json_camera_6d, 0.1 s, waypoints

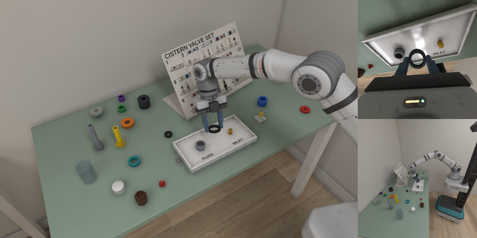R 132 30 1008, 18 90 40, 95 -27 18, 47. Base. Camera 1627, -7 -71 -70
{"arm": {"position": [0.132, 0.030, 1.008], "rotation": [-0.267, -0.350, 0.898, 0.947, -0.270, 0.176], "gripper": 0.047}, "base": [0.000, 0.000, 0.000]}

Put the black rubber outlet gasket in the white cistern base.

{"arm": {"position": [0.089, 0.057, 0.994], "rotation": [-0.259, -0.310, 0.915, 0.947, -0.269, 0.176], "gripper": 0.046}, "base": [0.000, 0.000, 0.000]}
